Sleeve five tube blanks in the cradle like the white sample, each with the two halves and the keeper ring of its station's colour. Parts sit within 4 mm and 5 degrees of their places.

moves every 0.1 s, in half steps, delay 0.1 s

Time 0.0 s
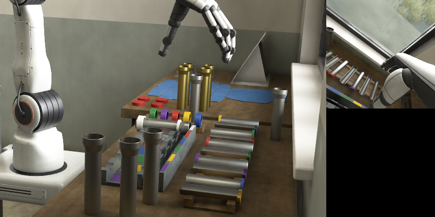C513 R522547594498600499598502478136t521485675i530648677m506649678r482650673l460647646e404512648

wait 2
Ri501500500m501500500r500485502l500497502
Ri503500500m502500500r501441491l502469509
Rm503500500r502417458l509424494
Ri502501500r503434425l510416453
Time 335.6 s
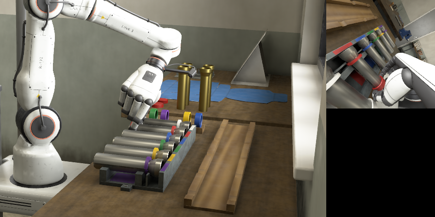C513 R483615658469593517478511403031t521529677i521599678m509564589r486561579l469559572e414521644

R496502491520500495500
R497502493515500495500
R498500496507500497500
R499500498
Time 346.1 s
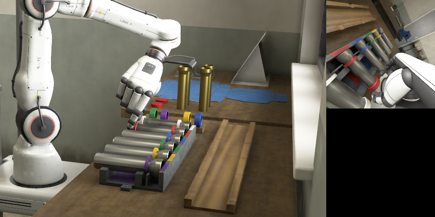C513 R483609658468594516479509403039t521525676i521609678m509562605r486556592l470555584e413521643

Rr500501502
hold
hold
hold
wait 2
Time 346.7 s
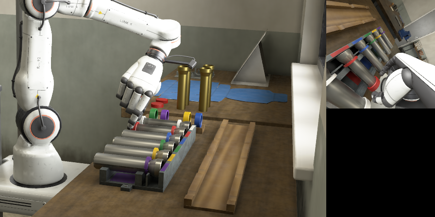C513 R483609658468594516479509403039t521525676i521609678m509562605r486557594l470556584e413521643

hold
hold
hold
hold
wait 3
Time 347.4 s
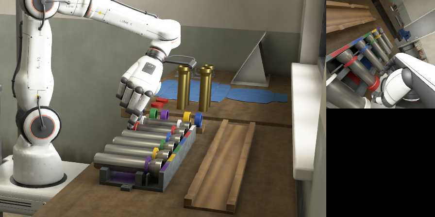C513 R483609658468594516479509403039t521525676i521609678m509562605r486557594l470556584e413521643

hold
hold
hold
hold
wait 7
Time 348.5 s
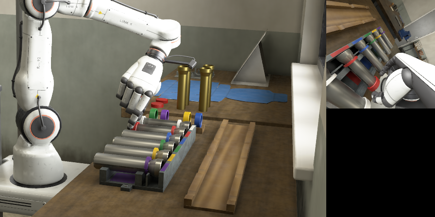C513 R483609658468594516479509403039t521525676i521609678m509562605r486557594l470556584e413521643

hold
R502488499t500496500i500503499
R505478502
R507466506i500503500
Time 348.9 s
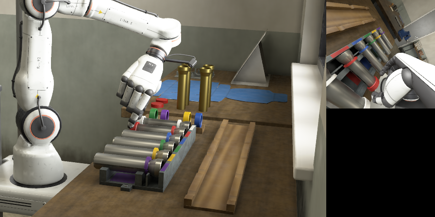C513 R483606658468594516479509403043t521522676i521611678m509562605r486557594l470556584e413521643

R514458511502500499500
R524458520
R540464530504500500500
R552478540507500501500
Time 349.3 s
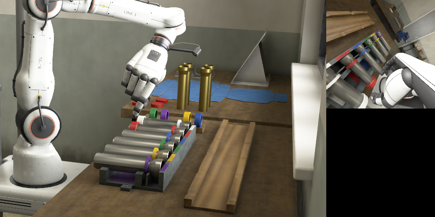C513 R489598662469594517479511403045t521521676i521612678m509562605r486557594l470556584e417521645

R561488547508500498500
R566496549510500498500
R568500548512500497500
R566500549512500497500
